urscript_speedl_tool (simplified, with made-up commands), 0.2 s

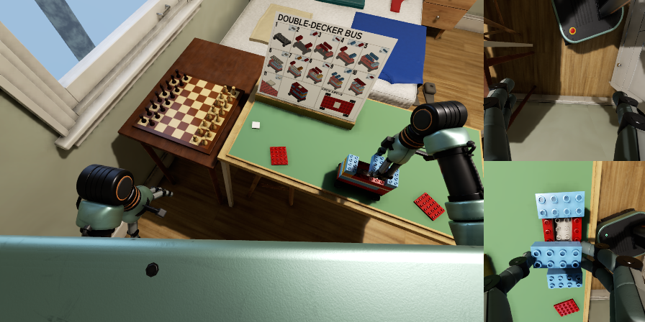R 423 615 300, 0 100 -1, -36 -1 -93, 57, tips 0 -47 145, 12 27 147, -12 26 146. L -253 620 149, 0 100 0, -38 0 -92, 126, tips 0 75 145, 12 -74 147, -12 -74 147. Base. Camera 772, 0 89 46, 100 0 0

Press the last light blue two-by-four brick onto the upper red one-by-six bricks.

right: speedl(in_tool([-0.003, 0.000, 0.000, -0.01, -0.02, 0.02]), a=5)
right: rq_move(169)
right: set_thumb([0.000, 0.000, 0.000])
right: set_index([0.000, 0.000, 0.000])
right: set_middle([0.000, 0.000, 0.000])
left: speedl(in_tool([0.000, -0.002, 0.000, 0.00, 0.00, 0.00]), a=5)
left: rq_move(0)
left: set_thumb([0.000, 0.000, 0.000])
left: set_index([0.000, 0.000, 0.000])
left: set_middle([0.000, 0.000, 0.000])
set_base([0.000, 0.000, 0.00])
